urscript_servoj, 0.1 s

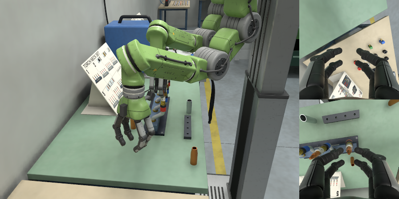R joints -50 -10 48 75 121 147 88, 334 109 186, -1 0 -100, 13 99 0, 26, tips 19 -21 146, 18 21 146, -18 21 147, -18 -21 147. L joints 44 -17 59 70 127 137 53, 370 486 201, 4 7 -100, -86 50 0, 34, tips 18 25 147, 18 -25 146, -18 -25 146, -18 25 146. Torso joints 848. Base. Camera 230 1089 652, 13 -88 -45, -99 -13 -3
servoj([-0.8784, -0.1788, 0.8317, 1.3027, 2.1060, 2.5676, 1.5387]) # right
rq_move(203) # right
set_thumb([0.019, -0.021, 0.146]) # right
set_index([0.018, 0.021, 0.146]) # right
set_middle([-0.018, 0.021, 0.147]) # right
set_ring([-0.018, -0.021, 0.147]) # right
servoj([0.7702, -0.2927, 1.0234, 1.2246, 2.2170, 2.3927, 0.9328]) # left
rq_move(185) # left
set_thumb([0.018, 0.025, 0.147]) # left
set_index([0.018, -0.025, 0.146]) # left
set_middle([-0.018, -0.025, 0.146]) # left
set_ring([-0.018, 0.025, 0.146]) # left
set_torso([0.848])
set_base([0.000, 0.000, 0.0000])

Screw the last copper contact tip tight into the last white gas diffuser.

servoj([-0.8851, -0.1979, 0.8853, 1.2502, 2.1506, 2.5141, 1.2921]) # right
set_index([0.018, 0.022, 0.146]) # right
set_ring([-0.018, -0.020, 0.146]) # right
set_middle([-0.018, -0.024, 0.146]) # left
set_ring([-0.018, 0.024, 0.146]) # left
set_base([0.000, 0.000, 0.0004])
